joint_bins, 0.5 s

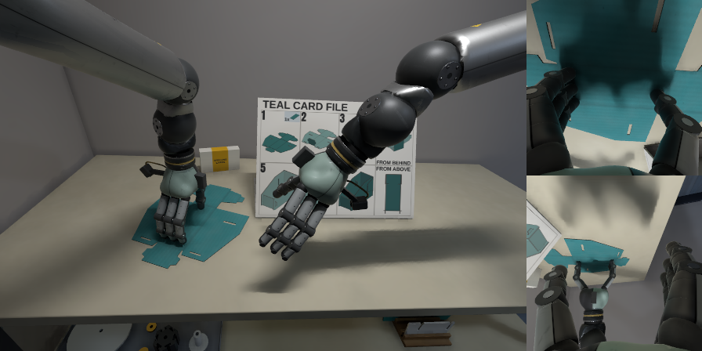R joints 102 39 -115 125 -36 -10 11, 464 -5 118, 21 54 -82, -93 36 0, 126, tips 0 -75 145, 23 74 147, 0 74 147, -23 74 147. L joints 98 19 -123 75 -62 15 -67, 612 161 19, 0 0 -100, 82 -57 -1, 99, tips 0 59 145, 23 -57 147, 0 -57 147, -23 -57 147. Torso joints 708. Base. Camera 149 141 409, 81 -28 -52, -30 -95 6

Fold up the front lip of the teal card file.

128 128 128 128 128 128 128 255 128 128 128 128 128 128 128 128 128 128 128 128 129 132 128 135 129 125 126 203 128 128 127 128 128 127 128 127 127 128 128 128 128 128 128 128
